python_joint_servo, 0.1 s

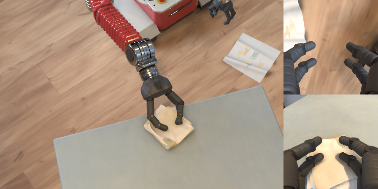R joints 142 48 -95 47 -104 36 -72, 942 -571 835, 91 -20 -35, -21 -98 0, 30, tips 19 -23 147, 18 23 147, -18 24 147, -18 -23 146. L joints 35 22 -43 106 17 -92 64, 429 130 172, 0 0 -100, -95 -31 0, 57, tips 18 36 147, 18 -37 147, -18 -37 146, -18 37 146. Torso joints 6. Camera 1357 -884 2164, -37 20 -91, 58 81 -6
right.servo_j([2.470, 0.838, -1.662, 0.812, -1.814, 0.628, -1.260])
right.gripper.move(0.030)
right.move_thumb(0.019, -0.023, 0.147)
right.move_index(0.018, 0.023, 0.147)
right.move_middle(-0.018, 0.024, 0.147)
right.move_ring(-0.018, -0.023, 0.146)
left.servo_j([0.617, 0.386, -0.748, 1.852, 0.300, -1.602, 1.108])
left.gripper.move(0.057)
left.move_thumb(0.018, 0.036, 0.147)
left.move_index(0.018, -0.037, 0.147)
left.move_middle(-0.018, -0.037, 0.146)
left.move_ring(-0.018, 0.037, 0.146)
torso.move(0.006)

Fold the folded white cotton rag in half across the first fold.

right.servo_j([2.516, 0.810, -1.755, 0.864, -2.020, 0.693, -0.953])
right.gripper.move(0.031)
right.move_ring(-0.018, -0.023, 0.147)
left.servo_j([0.619, 0.386, -0.747, 1.858, 0.300, -1.607, 1.109])
left.move_thumb(0.018, 0.037, 0.146)
left.move_middle(-0.018, -0.036, 0.147)
left.move_ring(-0.018, 0.036, 0.147)
torso.move(0.004)
